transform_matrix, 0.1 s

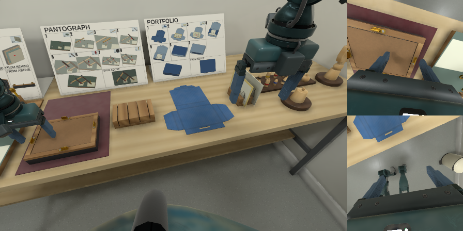R 392 -234 256, 0 0 -100, 0 -100 0, 110. L 487 396 67, 8 1 -100, -15 99 0, 80. Base. Camera 111 -8 489, 71 -7 -70, -10 -99 0
right matrix: 1.000 0.000 0.000 0.392 0.000 -1.000 0.001 -0.234 0.000 -0.001 -1.000 0.256; gripper: 0.110
left matrix: -0.985 -0.155 0.077 0.487 -0.155 0.988 0.010 0.396 -0.078 -0.002 -0.997 0.067; gripper: 0.080
base: 0.000 0.000 0.000

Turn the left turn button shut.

left matrix: -0.985 -0.155 0.077 0.486 -0.155 0.988 0.010 0.396 -0.078 -0.002 -0.997 0.061
